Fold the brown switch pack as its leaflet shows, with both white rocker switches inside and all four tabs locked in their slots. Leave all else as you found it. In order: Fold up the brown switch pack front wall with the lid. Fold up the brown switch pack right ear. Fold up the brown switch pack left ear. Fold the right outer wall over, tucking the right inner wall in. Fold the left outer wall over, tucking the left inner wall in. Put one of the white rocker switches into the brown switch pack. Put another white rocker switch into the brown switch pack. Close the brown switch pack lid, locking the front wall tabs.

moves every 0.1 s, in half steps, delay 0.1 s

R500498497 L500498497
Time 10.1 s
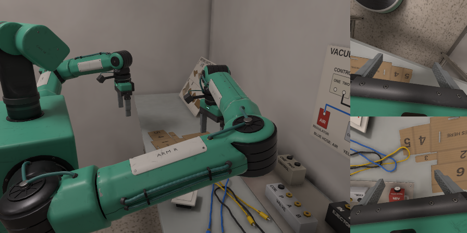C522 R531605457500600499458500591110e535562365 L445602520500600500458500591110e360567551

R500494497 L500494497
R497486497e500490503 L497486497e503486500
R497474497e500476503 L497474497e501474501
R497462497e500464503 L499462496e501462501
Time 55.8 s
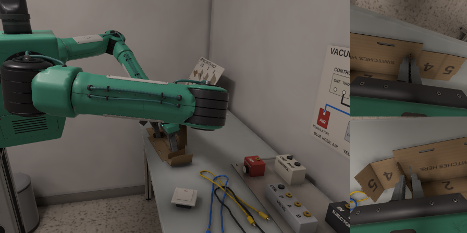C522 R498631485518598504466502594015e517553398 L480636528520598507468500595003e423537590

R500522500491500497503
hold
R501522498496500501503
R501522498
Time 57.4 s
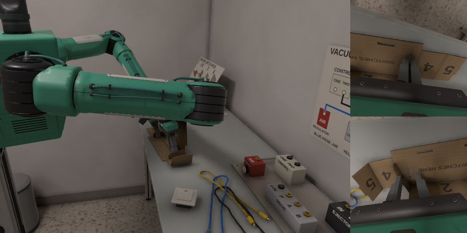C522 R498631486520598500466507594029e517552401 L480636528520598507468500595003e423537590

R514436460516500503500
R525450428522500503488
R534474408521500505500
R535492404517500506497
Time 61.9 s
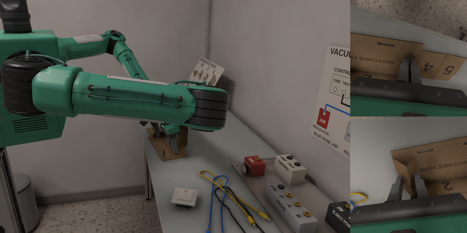C522 R498631485517598507466499594024e516554396 L480636528520598507468500595003e423537590

R502512494497500501490
hold
hold
R501514498494502498500
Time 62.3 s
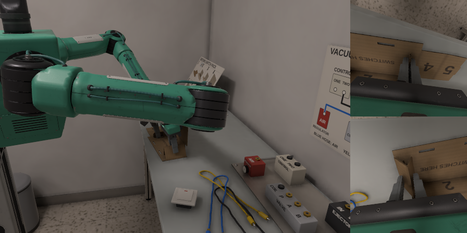C522 R499631485516598506466500594021e516553395 L480636528520598507468500595003e423537590

R500514500491502495492
R500516500489500496500
R500516500489500496506
R499518502
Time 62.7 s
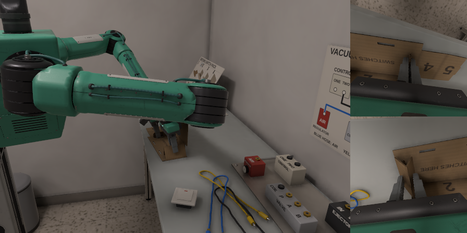C522 R499631485519598500466507594021e516552400 L480636528520598507468500595003e423537590

R499518502496500499510
hold
R499504502498500499500
R499504502498500499490
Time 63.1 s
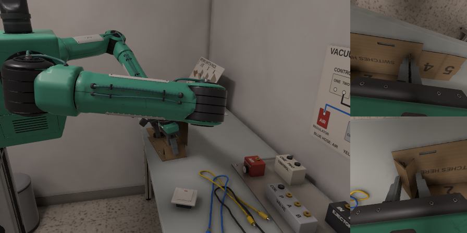C522 R498633485520598497466510594032e516553402 L480636528520598507468500595003e423537590

R499506504500500500490
R499506504504500499490
R497508508506500500500
R497508508508500503500
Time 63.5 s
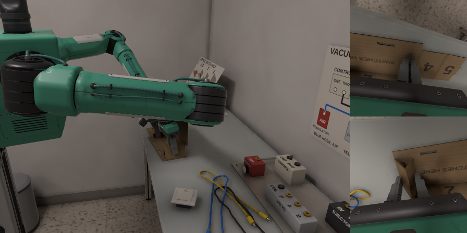C522 R499633485520598497466510594027e516553402 L480636528520598507468499595003e423537590

R497510508509500503500
R497510508508500503510
hold
hold
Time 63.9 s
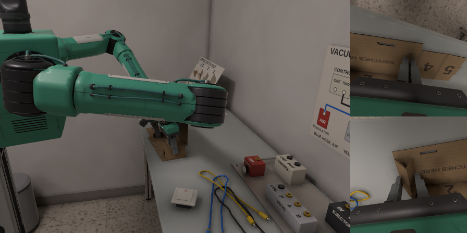C522 R498634485519598500466507594038e516554401 L480636528520598507468499595003e423537590

R499504502502500501491
hold
hold
hold
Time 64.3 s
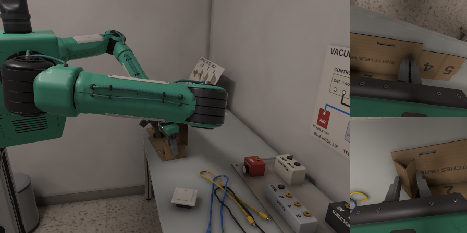C522 R498634485519598500466507594033e516554401 L480636528520598507468499595003e423537590

hold
R500500500508500503492
R503496497513500505490
R503496497
R503498499506500502490
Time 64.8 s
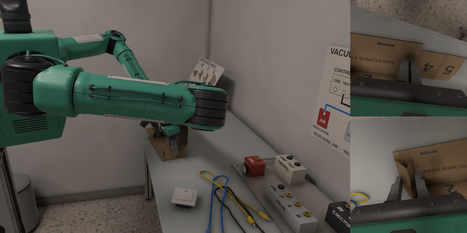C522 R499633484517598505466501594025e516554396 L480636528520598507468499595003e423537590

R502498501502500501490
R500498500502500501496
hold
hold
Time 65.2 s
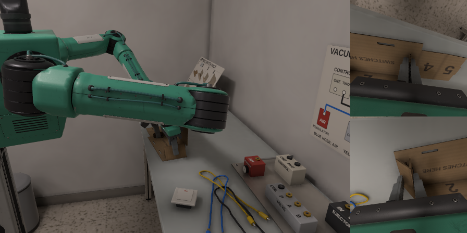C522 R499633484516598506466500594021e516554395 L480636528520598507468500595003e423537590

hold
R500498500501500498490
hold
hold
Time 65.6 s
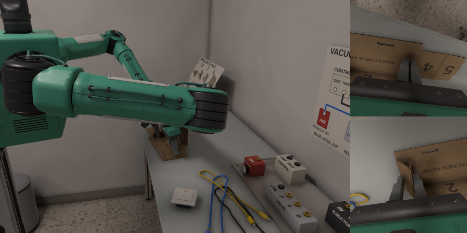C522 R499633484517598506465500594021e516554395 L480636528520598507468500595003e423537590

hold
R499498502498502499500
R499500502494502498500
R499500502491502497500
R499502502491500497500
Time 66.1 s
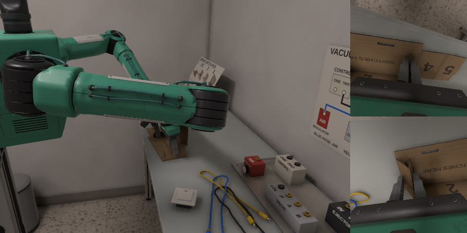C522 R499633484518598501466505594020e516553398 L480636528520598507468499595003e423537590

R499502504494500498507
R498504506496500499500
R498504506498500499510
R498504506
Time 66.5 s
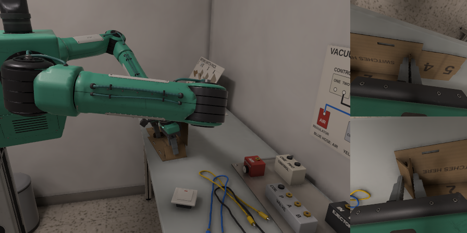C522 R499633484520598497466510593031e516553401 L480636528520598507468499595003e423537590

R499504502500500500490
R499504504
R498504506
R497506508504500501500
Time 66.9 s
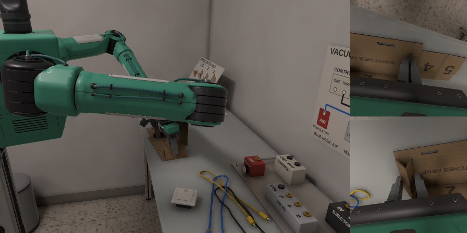C522 R499633484520598496466510593026e516553402 L480636528520598507468499595003e423537590

R497506508506500502503
R497506508508500503500
R499506504508500503500
hold
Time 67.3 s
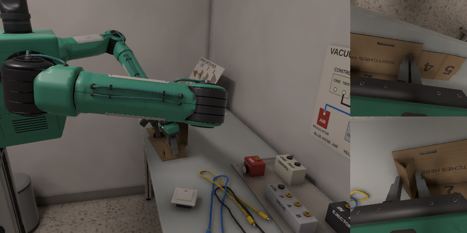C522 R499633485519598500466507594030e516554400 L480636528520598507468499595003e423537590

hold
hold
hold
R500504500506500502493
R501500496508500503490
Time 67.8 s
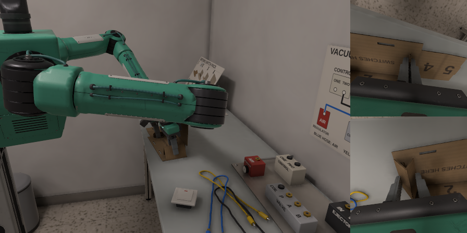C522 R499633485518598501466505594030e516554399 L480636528520598507468499595003e423537590

R502498494508500501500
R501500498508500501492
R500500500506500502500
R500500500
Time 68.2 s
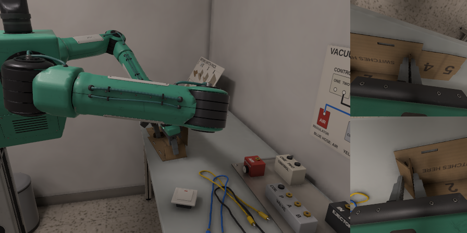C522 R499633484517598505466501594020e516554395 L480636528520598507468499595003e423537590

hold
hold
R500502500502500501510
hold
R499502502500500500497
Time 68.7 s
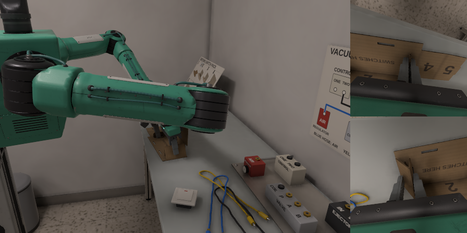C522 R499633484517598506466500594020e516554395 L480636528520598507468499595003e423537590

hold
hold
hold
R499502502498500499500
R499502502494500498500
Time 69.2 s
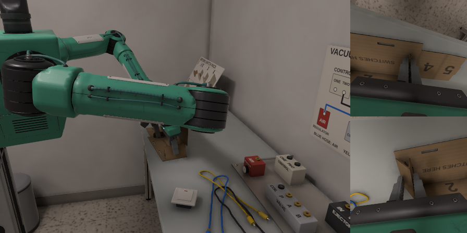C522 R499633484517598504466502594021e516554396 L480636528520598507468499595003e423537590

R499502502491500497500
R499504504491500497500
R499504504492502497500
hold
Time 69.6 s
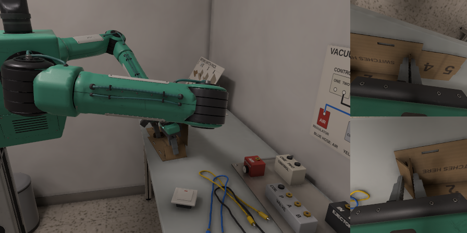C522 R499633484519598498466509594021e516553400 L480636528520598507468499595003e423537590

hold
R498504506500498500510
R497506509498498499505
R497506508500500500500
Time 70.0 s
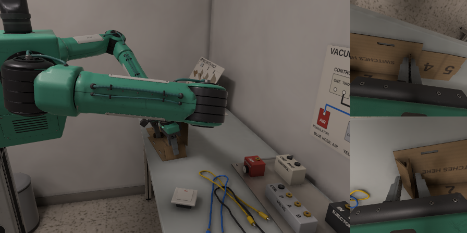C522 R499633485520598497466510593029e516553402 L480636528520598507468499595003e423537590

R498502506506500502500
R499492502513500505500
R501478498519500506500e502492458
R501450498513500505503
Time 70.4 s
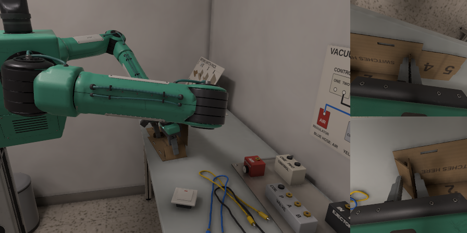C522 R499632485517598504466503594025e517553397 L480636528520598507468499595003e423537590

R500430494506500502500
R502450488501500504500
R506486483498500506500
R505514487
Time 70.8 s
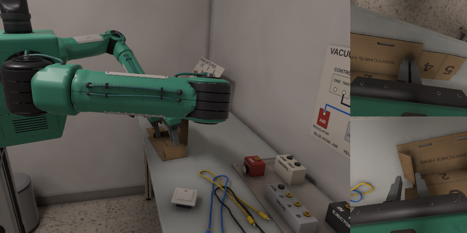C522 R500622483515599505465500594029e517548392 L480636528520598507468500595003e423537590

R502524494499500502500
R501526498499500502500
R500522500
R501516498
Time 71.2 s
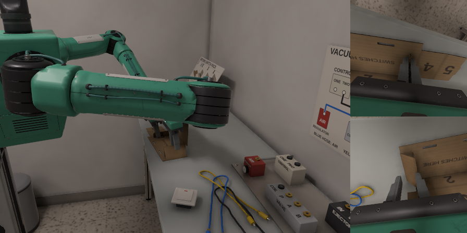C522 R500626482513599506465499594029e517550392 L480636528520598507468500595003e423537590

hold
R501516498
hold
hold
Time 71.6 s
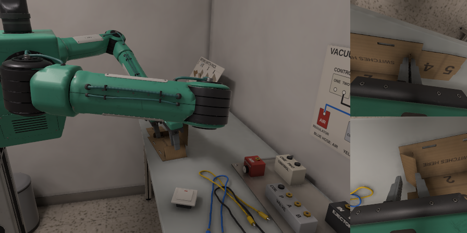C522 R500626482513599506465499594029e517550392 L480636528520598507468499595003e423537590

hold
hold
hold
hold
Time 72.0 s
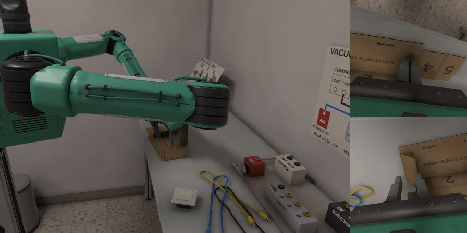C522 R500626482513599506465499594029e517550392 L480636528520598507468499595003e423537590

hold
L498506499499500502522
L498490499
L507458504500496500500e496472501
L512430515500494500497e485454507
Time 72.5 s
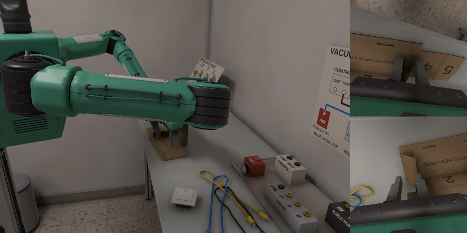C522 R500626482513599506465499594029e517550391 L480635528519598507468499595025e422535590

L496446543498496506500e460466524
L478480571494498511497e441486535
L471500585493500514500e436498537
L470502587495500515497e440500532
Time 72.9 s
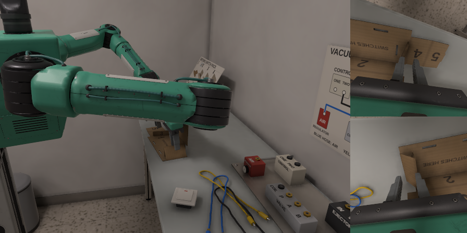C522 R500626482513599506465499594029e517550391 L479626539514599505465500594019e411530597

L470502587495500515500e444502527
L469502583495500513500e448502522
L473500571496500511500
L479502556497500509500
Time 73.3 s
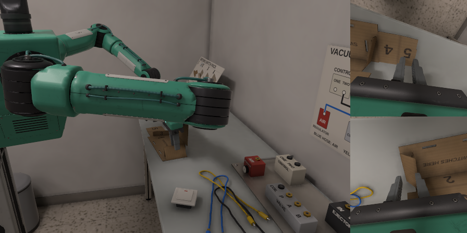C522 R500626482513599506465499594029e517550391 L473626557504600501465500594016e400530602

L490500530
L497500509501500503500
hold
hold
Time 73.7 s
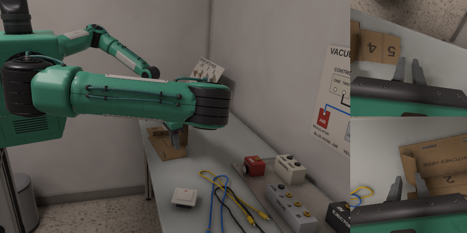C522 R500626482513599506465499594029e517550391 L470626563500600500466500594016e397531603

L501520498499504502500
L501540498499506504500
L500548500499508502500
L500540500500506500500
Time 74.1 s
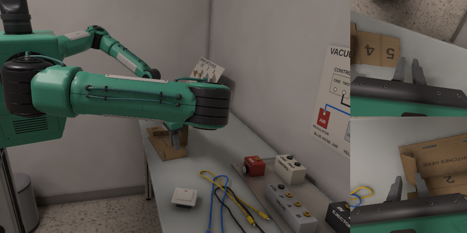C522 R500626482513599506465499594029e517550391 L471632563499600500468500595016e400534603

L500530500
L501522496
L503512491500500500500
L506508483e522500491
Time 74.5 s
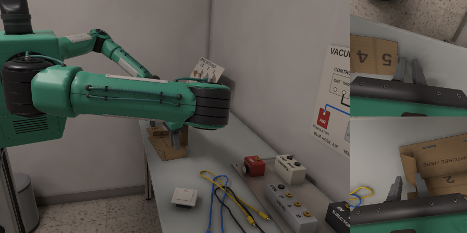C522 R500626482513599506465499594029e517550392 L470637563499600500470500595015e401536602

L506504483
L505500485499502496500
L503490492505502487500
L503478491506500477500
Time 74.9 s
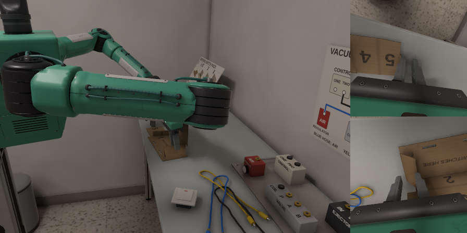C522 R500626482513599506465499594029e517550392 L471637561501600501470499595014e401535602

L503466484507498473500
L505460480507496473500
L508464471504496482500
L513474462496494492500
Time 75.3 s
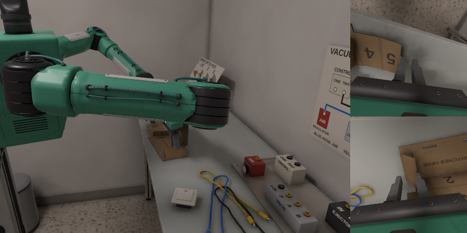C522 R500626482513599506465499594029e517550391 L472631560519598508468498595013e396533604

L516488455483496494500
L516504455470500490500e485516507
L510526472464502488500
L506536483466500488505
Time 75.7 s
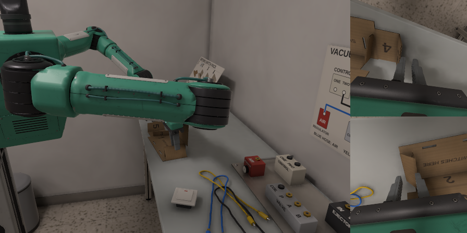C522 R500626482513599506465499594029e517550392 L475629552524597495466513593015e394536605

L503514492470500488500
L502482494476500490510
L503468491485500495500
L507468481492502499518
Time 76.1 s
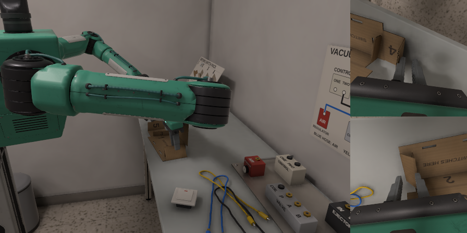C522 R500626482513599506465499594028e517550391 L475630551531592477467533588015e386539607

L509472474496502501500
L511478468497502503500
L514484458497500503500e535492491
L518494449496500501500e542492489
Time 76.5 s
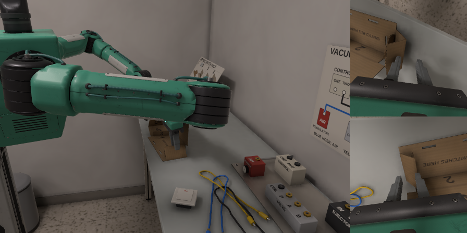C522 R500626482513599506465499594028e517550392 L477625546529592473468536588033e390537606

L520502443
L520508443500500500497
L518510447509500503500
L516510453518500508500
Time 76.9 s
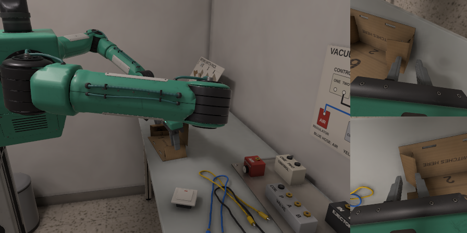C522 R500626482513599506465499594029e517550392 L481624535530591472468537587031e400537603

L512512458528500512500
L509512467532500513500e591474451
L505512479532500513500
L503512492530500510497
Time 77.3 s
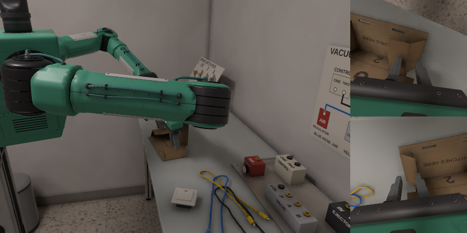C522 R500626482513599506465499594029e517550392 L484626527522597491466517592030e418532593

L499512504525500508500
L496510511517500506500
L496506511509500503500
hold
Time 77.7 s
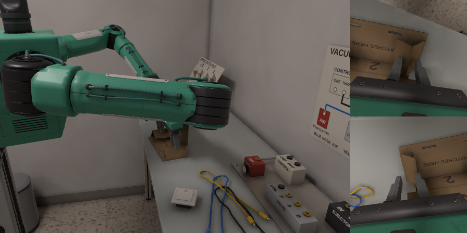C522 R500626482513599506465499594029e517550392 L484628527517598505465501594027e424531589

L498504506
hold
hold
hold
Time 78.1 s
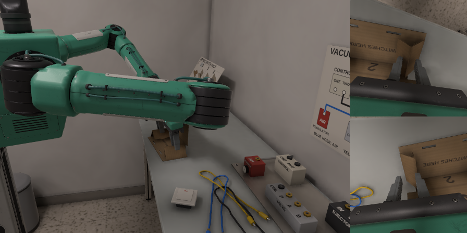C522 R500626482513599506465499594029e517550392 L484628527517598506465500594027e424531589

L499510504
L499518504
L499520508
L497518509499500502496
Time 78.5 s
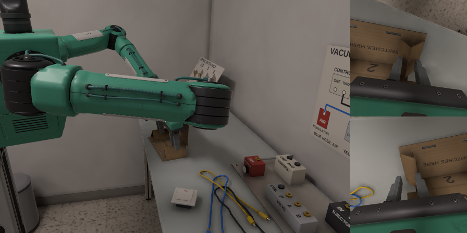C522 R500626482513599506465499594029e517550392 L484630527517598506465500594027e425532589

L497514509
L496512511502500501492
hold
L497514508
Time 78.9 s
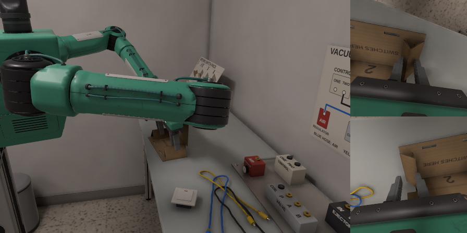C522 R500626482513599506465499594029e517550392 L484631528517598506466501594022e424532589

L497514508
L497514508502500501496
hold
hold
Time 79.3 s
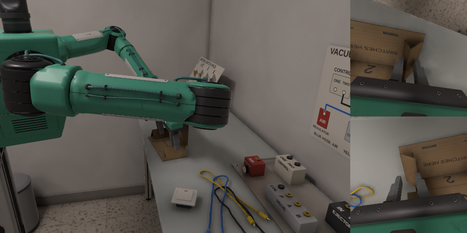C522 R500626482513599506465499594029e517550392 L484631528517598506466500594021e424532589

L497514508502500501510
L497510508502500501506
L499500504500500500500
L499496502
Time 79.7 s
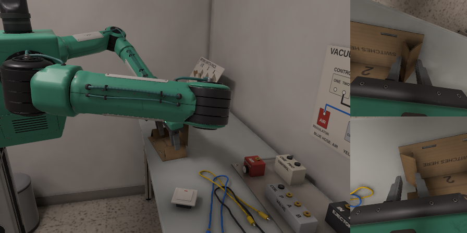C522 R500626482513599506465499594029e517550391 L483632529516598506466500594028e424533589

L500504500
L500506500500500500497e506498496
L500506500500500500508
L500504500500500500496
